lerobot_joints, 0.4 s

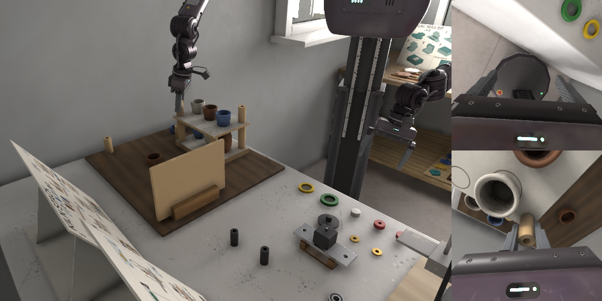R joints 34 99 -76 98 -45 -7 -19, 290 -588 872, 6 -16 -98, 94 33 0, 27. L joints -42 32 -27 124 -5 -56 49, 213 115 789, 22 -19 -96, 5 -98 20, 110. Torso joints 816. Base. Camera 1225 82 1322, -78 -40 -49, -45 89 -1
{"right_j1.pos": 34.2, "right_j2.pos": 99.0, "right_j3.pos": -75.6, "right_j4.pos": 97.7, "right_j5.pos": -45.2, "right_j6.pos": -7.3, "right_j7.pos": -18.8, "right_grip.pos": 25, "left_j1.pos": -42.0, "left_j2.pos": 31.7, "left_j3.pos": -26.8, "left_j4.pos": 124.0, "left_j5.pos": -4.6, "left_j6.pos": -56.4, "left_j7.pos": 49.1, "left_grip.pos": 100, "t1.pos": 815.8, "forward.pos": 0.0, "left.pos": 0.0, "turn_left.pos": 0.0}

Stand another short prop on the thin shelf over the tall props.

{"right_j1.pos": 34.1, "right_j2.pos": 98.7, "right_j3.pos": -75.5, "right_j4.pos": 97.4, "right_j5.pos": -45.3, "right_j6.pos": -7.2, "right_j7.pos": -18.9, "right_grip.pos": 38, "left_j1.pos": -42.0, "left_j2.pos": 31.7, "left_j3.pos": -26.8, "left_j4.pos": 124.0, "left_j5.pos": -4.5, "left_j6.pos": -56.5, "left_j7.pos": 49.1, "left_grip.pos": 100, "t1.pos": 815.6, "forward.pos": 0.0, "left.pos": 0.1, "turn_left.pos": 0.0}
